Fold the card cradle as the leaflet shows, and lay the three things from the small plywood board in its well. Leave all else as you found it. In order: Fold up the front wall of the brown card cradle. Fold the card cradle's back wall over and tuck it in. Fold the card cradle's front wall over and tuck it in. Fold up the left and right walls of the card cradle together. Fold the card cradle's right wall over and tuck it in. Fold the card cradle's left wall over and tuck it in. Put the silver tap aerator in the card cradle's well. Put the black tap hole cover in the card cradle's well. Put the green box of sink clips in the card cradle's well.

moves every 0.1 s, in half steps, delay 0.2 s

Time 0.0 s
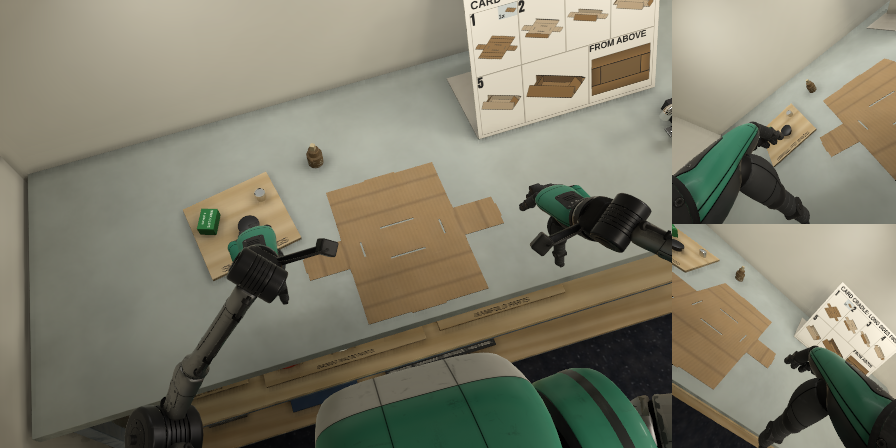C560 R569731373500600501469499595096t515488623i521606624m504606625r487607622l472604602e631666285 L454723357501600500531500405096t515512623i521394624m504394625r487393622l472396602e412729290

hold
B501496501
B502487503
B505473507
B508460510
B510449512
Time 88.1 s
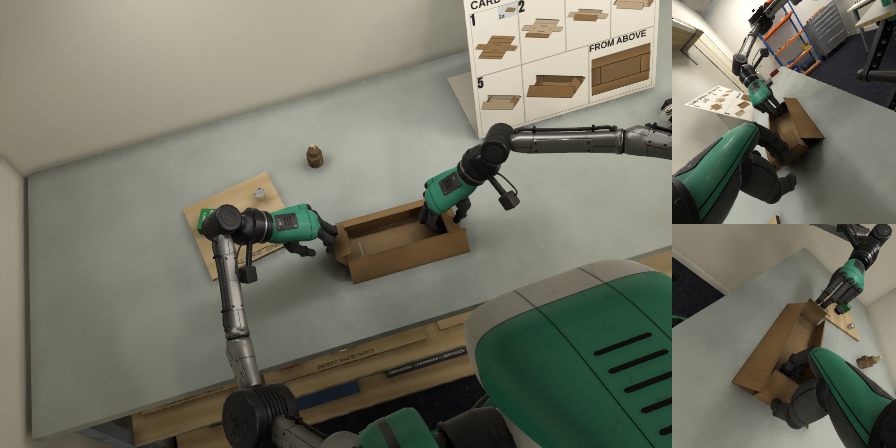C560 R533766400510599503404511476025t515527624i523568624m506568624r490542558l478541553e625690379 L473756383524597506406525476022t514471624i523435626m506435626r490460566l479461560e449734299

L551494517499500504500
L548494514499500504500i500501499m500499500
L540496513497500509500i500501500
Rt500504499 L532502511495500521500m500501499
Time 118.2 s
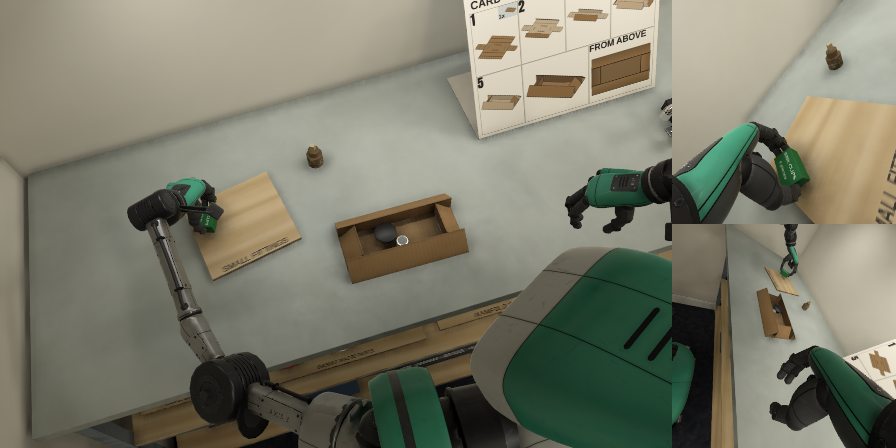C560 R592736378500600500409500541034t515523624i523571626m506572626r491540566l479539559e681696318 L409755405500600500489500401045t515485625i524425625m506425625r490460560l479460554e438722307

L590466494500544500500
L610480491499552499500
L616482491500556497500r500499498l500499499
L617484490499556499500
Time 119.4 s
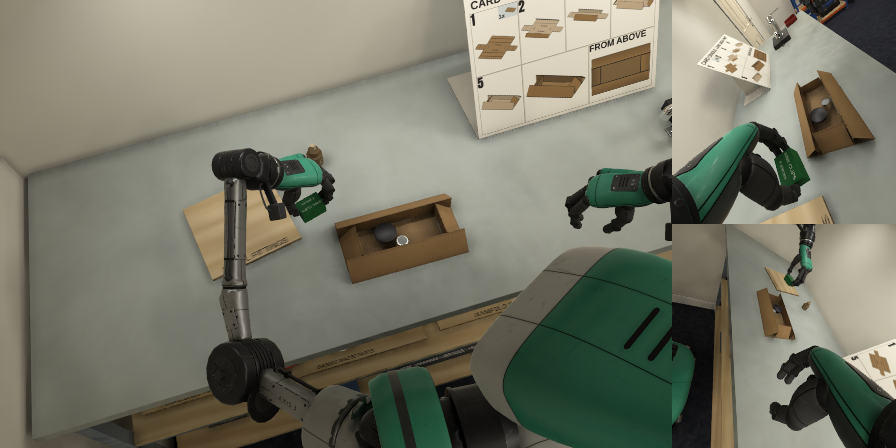C560 R592736378500600500409500541034t515523624i523571626m506572626r491540566l479539559e681696318 L472743399499600500409499459045t515485625i524425625m507425625r490458556l478458551e445726316

L616510491499554499500
L616508491501556499500
L617508492500556500500e551500551
L617508492500554500500e548486551
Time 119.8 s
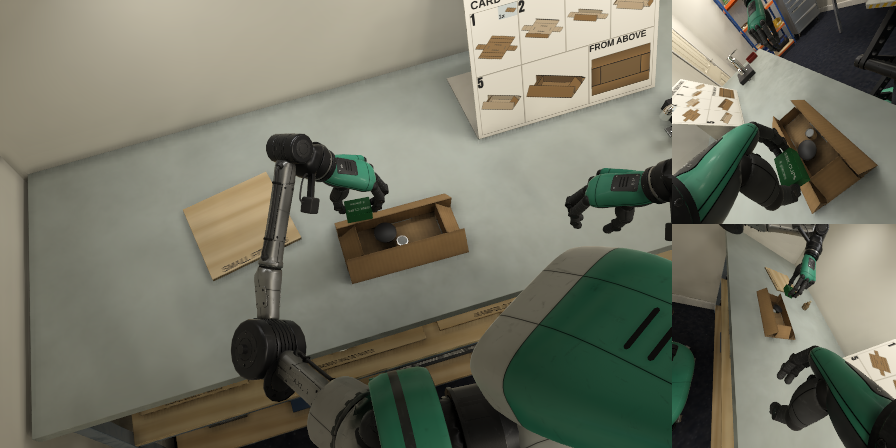C560 R592736378500600500409500541034t515523624i523571626m506572626r491540566l479539559e681696318 L498745397500600500400500501045t515485625i524425625m507425625r490458556l478458551e454729326

L609508492499550499500e545480548
L571504494499532499500
L527502496499514499500
hold
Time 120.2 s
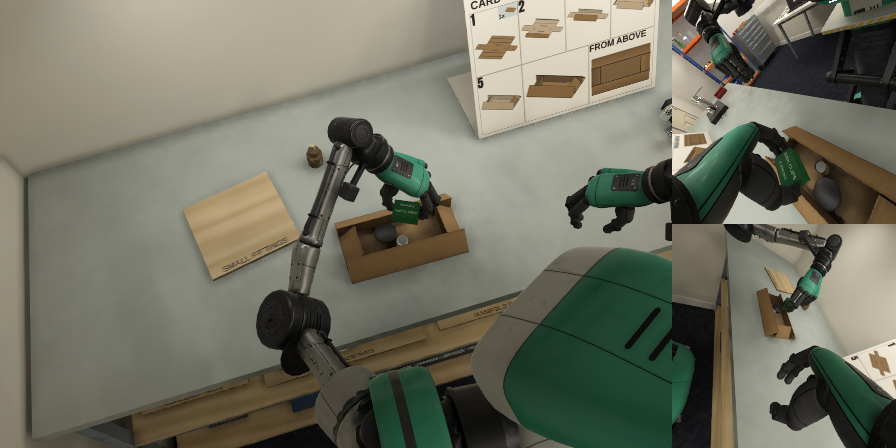C560 R593736378500600500409500541034t515523624i523571626m506572626r491540566l479539559e681696318 L516746395499600500404499528045t515485625i524425625m507425625r490458556l478458551e463726335

hold
L497498500501498499500
hold
hold
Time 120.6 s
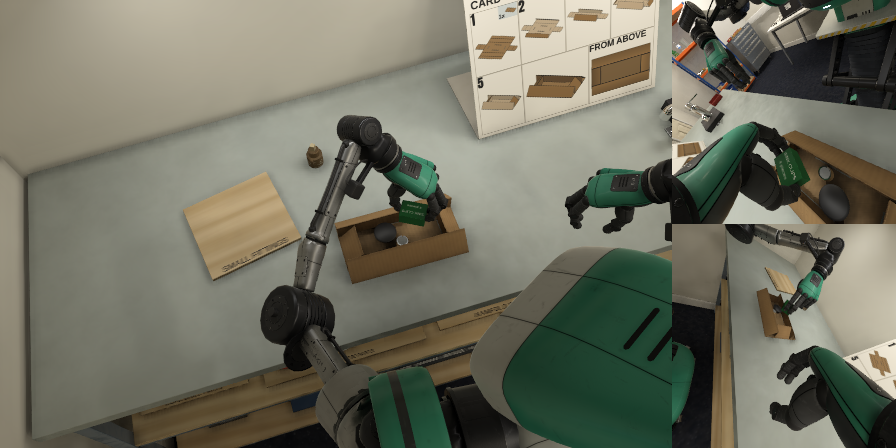C560 R592736378500600500409500541034t515523624i523571626m506572626r491540566l479539559e681696318 L516746395500600500404500529045t515485625i524425625m507425625r490458556l478458551e463726335

L501528501
L500554503500498500500
L501560504
L501544504
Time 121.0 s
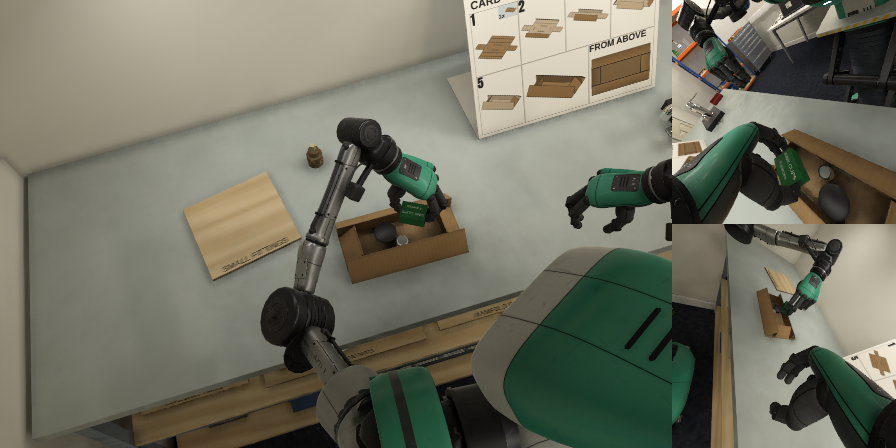C560 R592736378500600500409500541034t515523624i523571626m506572626r491540566l479539559e681696318 L516753395500600500404500528045t515485625i524425625m507425625r490458556l478458551e463728334

L503540503
L503540500
L501532499
L500520500
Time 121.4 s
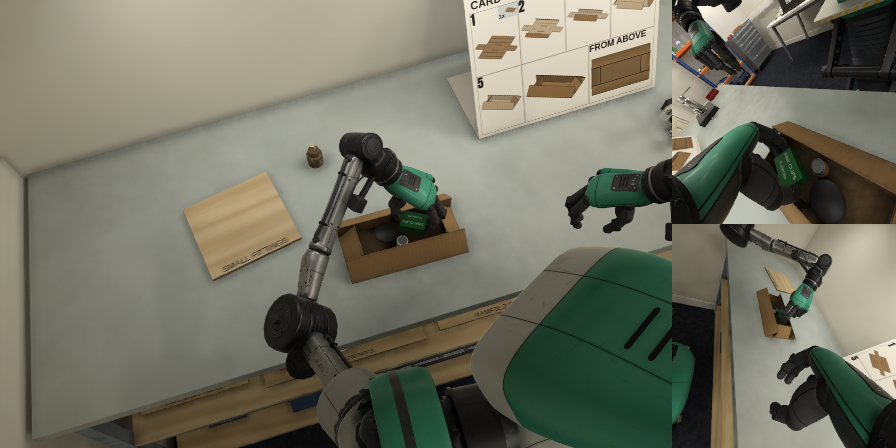C560 R592736378500600500409500541034t515523624i523571626m506572626r491540566l479539559e681696318 L517761396500600500404500528045t515485625i524425625m507425625r490458556l478458551e464731332

hold
L499504499
hold
hold
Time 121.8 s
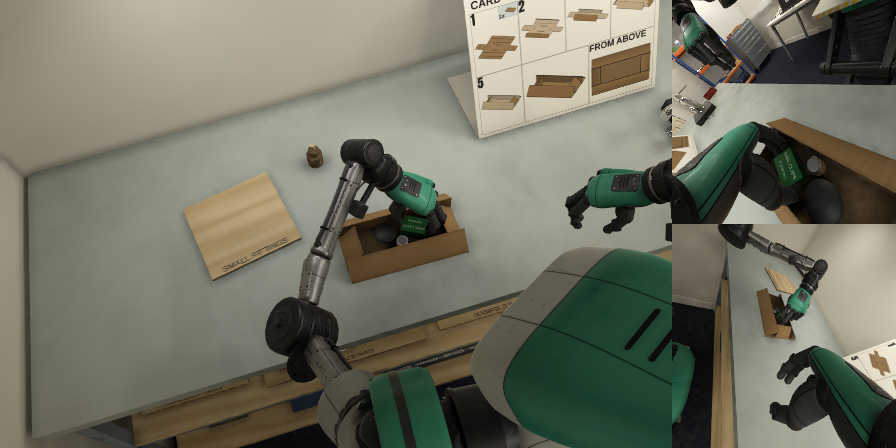C560 R592736378500600500409500541034t515523624i523571626m506572626r491540566l479539559e681696318 L517762396500600500404500528045t515485624i524425625m507425625r490458556l478458551e464732332

L500500500500500500500
hold
Lt503482497r500499500
hold
L500500500
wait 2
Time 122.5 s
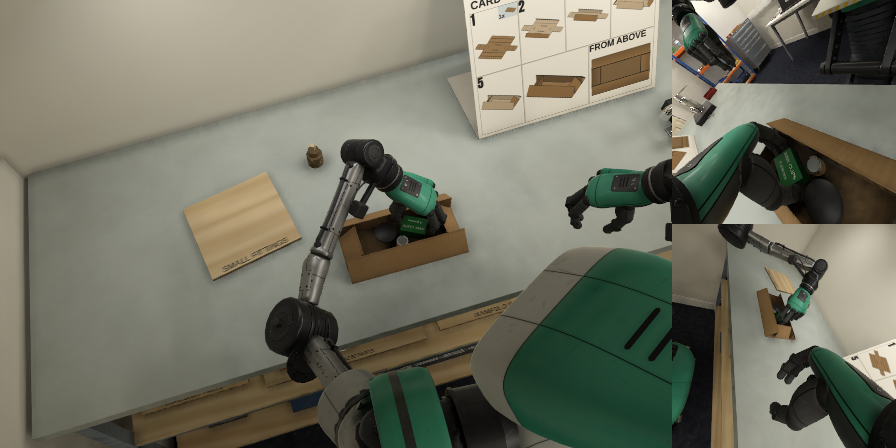C560 R592736378500600500409500541034t515523624i523571626m506572626r491540566l479539559e681696318 L517762396500600501404500528045t515485624i524425625m507426625r490457556l478458551e464732332

hold
Lt501482497i500508499
Lt500491499i500504500m500504499
Lt500501500i499500500m500500501
Li499499500m500499500
Lt500501500i500498500m500498500
Lt500502500i500498500m500498500
Lt500503500i500497500m500496500
Lt500503500i500495500m500492500r500502504l500500502
Lt500501500m500492499r500501504l501502505
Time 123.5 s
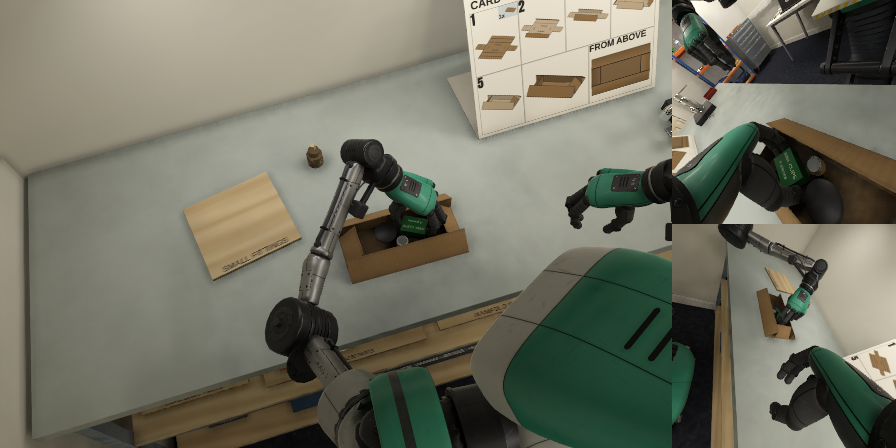C560 R592736378500600500409500541034t515523624i523571626m506572626r491540566l479539559e681696318 L517762396500600500404500528052t516489625i523422625m507423626r490457556l478458551e464732331

Lt500499500m500495500r500503504l500501503
Lm499498500r500501505l501502505
L500492500t499499500m499500500r500501505
L500480500499500501500r500499503
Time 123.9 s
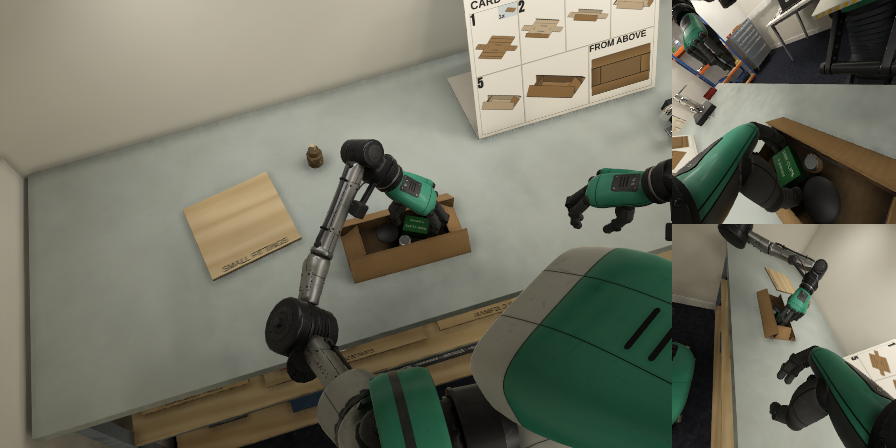C560 R592736378500600500409500541034t515523624i523571626m506572626r491540566l479539559e681696318 L517763396500600500404500528058t516489625i524418625m507416625r490460561l478460555e464732331

L500462500m500501500r500500502l500500502
L500446500m500501500
L494436497500496500500r500500501
L484434493500492500500
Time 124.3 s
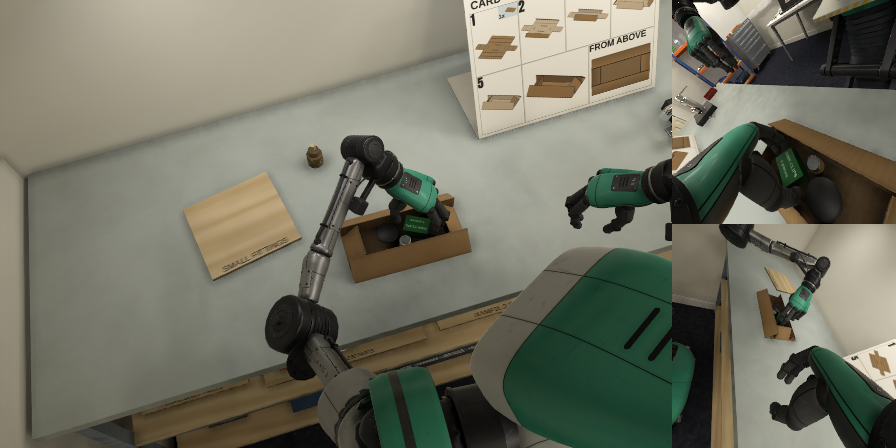C560 R592736378500600500409500541034t515523624i523571626m506572626r491540566l479539559e681696318 L517758396500600500404500528057t515489624i524418625m506416625r490460565l479461559e464730333

L465444487500482500500
L448458482500470500500
L435472478500462500500
L429476475500460500500
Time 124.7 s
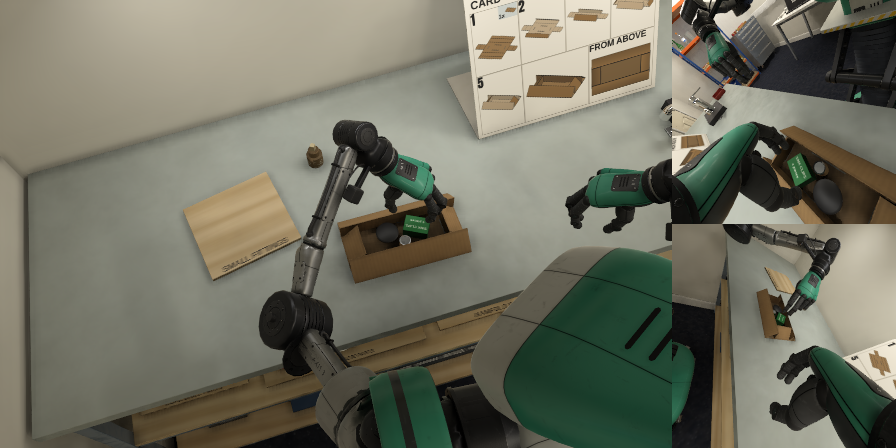C560 R593736378500600500409500541034t515523624i523571626m506572626r491540566l479539559e681696318 L511745394500600500401500517057t515489624i524418625m506417625r490460566l479461560e459727330

L428478476500460500500
L428478476500460500500
L429478475500460500500
L429478475500462500500
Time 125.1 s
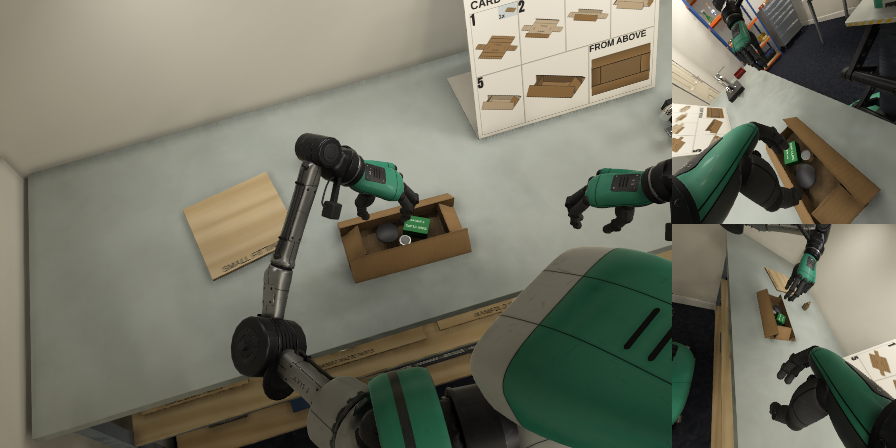C560 R592736378500600500409500541034t515523624i523571626m506572626r491540566l479539559e681696318 L496740389500600500401500488057t515489624i524418625m506417625r490460566l479461560e448727319

L429478475500462500500e456480437
L428478476500460500500
L426478475500460500500
L429478475499460499500
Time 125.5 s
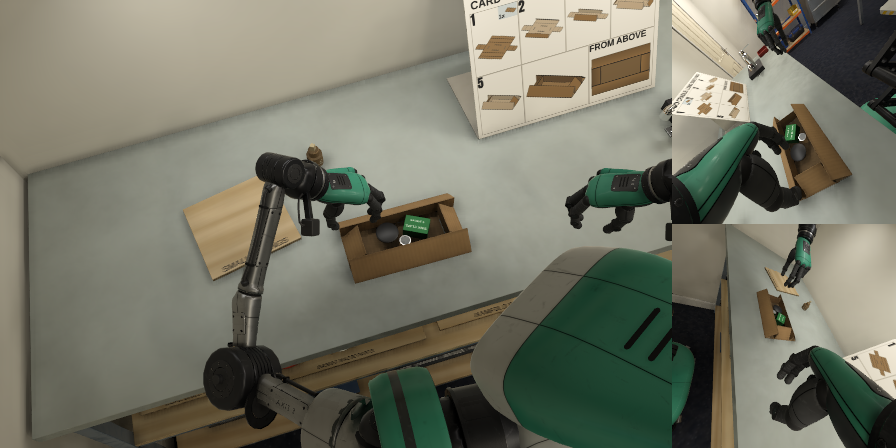C560 R592736378500600500409500541034t515523624i523571626m506572626r491540566l479539559e681696318 L484736385500600500406500465057t515489624i524418625m506417625r490460566l479461560e439724306

L429478475500460500500
L429478475500460500500
L446482480500470500500
L473490490
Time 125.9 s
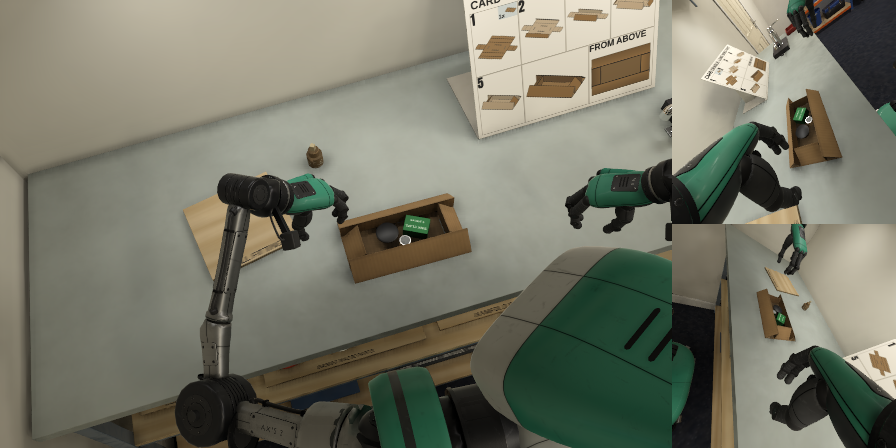C560 R592736378500600500409500541034t515523624i523571626m506572626r491540566l479539559e681696318 L469732381500600500420500440057t515489624i524418625m506417625r490460566l479461560e433718293

hold
hold
hold
hold
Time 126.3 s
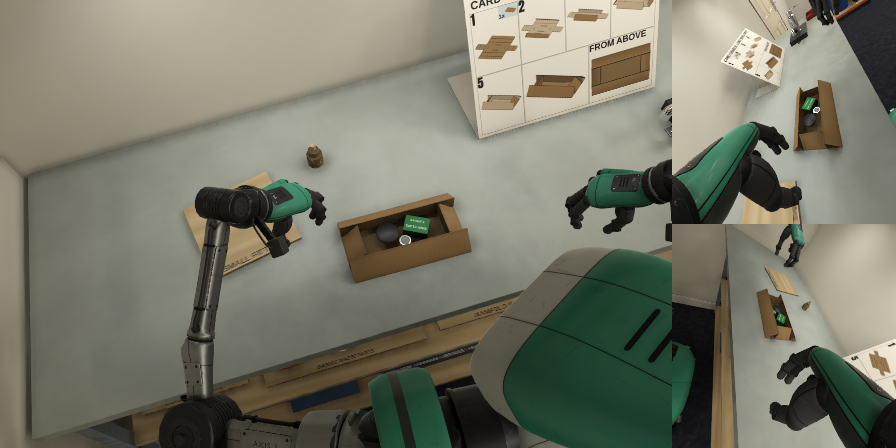C560 R592736378500600500409500541034t515523624i523571626m506572626r491540566l479539559e681696318 L464730379500600500426500433057t515489624i524418625m506417625r490460566l479461560e432716290

hold
L499500499
hold
L499500499
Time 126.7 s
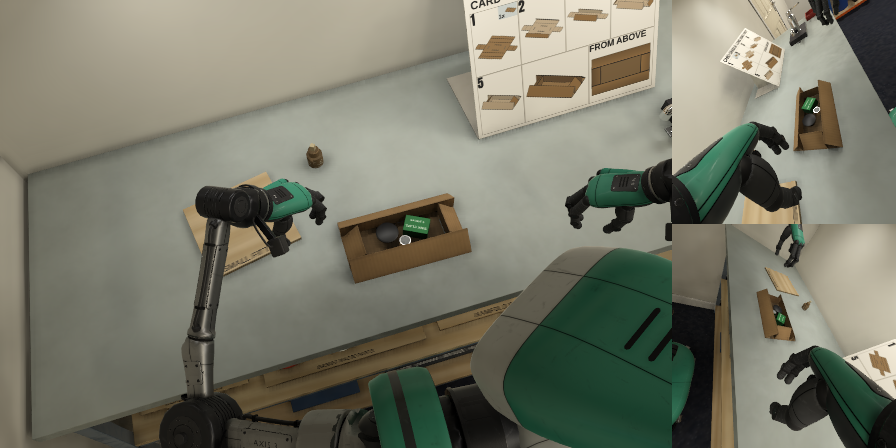C560 R592736378500600500409500541034t515523624i523571626m506572626r491540566l479539559e681696318 L464730379500600500426500433057t515489624i524418625m506417625r490460566l479461560e432716290

hold
hold
L500500500
hold
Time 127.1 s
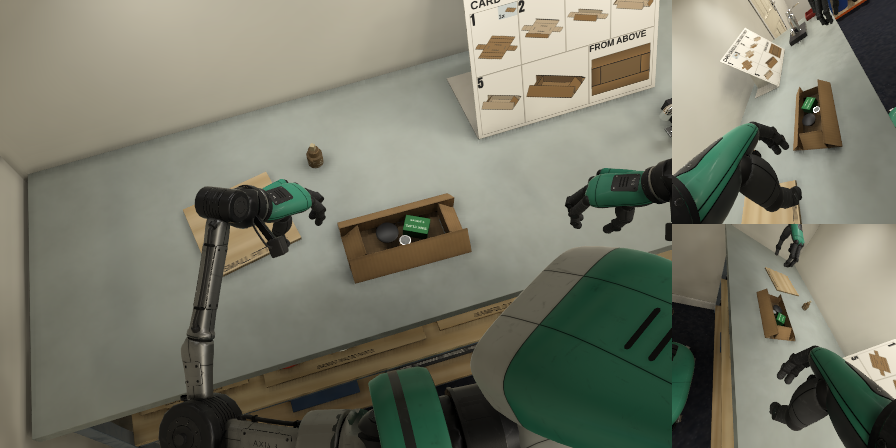C560 R592736378500600500409500541034t515523624i523571626m506572626r491540566l479539559e681696318 L463730379500600500426500433057t515489624i524418625m506417625r490460566l479461560e431716290

done
